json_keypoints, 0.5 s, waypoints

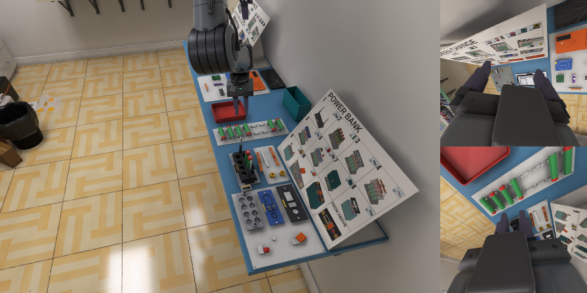R 159 -219 950, 6 -16 -98, 96 -27 10, 25. L 324 329 1114, 20 30 -93, -41 -84 -36, 94. Base. Camera -83 -1002 1622, 14 67 -73, 98 -20 0
{"right": {"points": [151.8, -199.4, 1068.4, 137.6, -212.7, 947.9, 180.7, -225.0, 952.6]}, "left": {"points": [300.3, 293.5, 1226.1, 301.1, 281.2, 1093.8, 347.8, 377.0, 1134.3]}, "base": [0.0, 0.0, 0.000]}

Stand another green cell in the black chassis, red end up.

{"right": {"points": [153.4, -118.3, 986.0, 131.5, -172.7, 878.9, 176.6, -172.1, 878.9]}, "left": {"points": [300.4, 293.7, 1226.1, 301.2, 281.3, 1093.8, 347.9, 377.1, 1134.2]}}
